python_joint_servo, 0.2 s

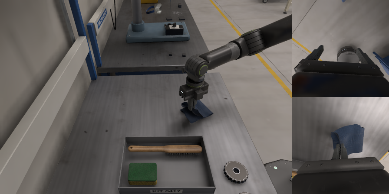R joints 13 51 70 50 -90 99, 451 -580 946, -1 0 -100, -93 36 1, 3. L joints 44 9 54 10 -97 5, 641 234 950, 0 0 -100, 0 -100 0, 110. Torso joints 879. Camera 1010 -242 1547, -50 -57 -65, -72 69 -5
right.servo_j([0.227, 0.889, 1.225, 0.868, -1.572, 1.724])
right.gripper.move(0.003)
left.servo_j([0.764, 0.149, 0.943, 0.178, -1.688, 0.093])
left.gripper.move(0.110)
torso.move(0.879)

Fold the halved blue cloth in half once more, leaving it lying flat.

right.servo_j([0.215, 0.895, 1.251, 0.873, -1.568, 1.705])
right.gripper.move(0.005)
left.servo_j([0.765, 0.149, 0.940, 0.177, -1.687, 0.093])
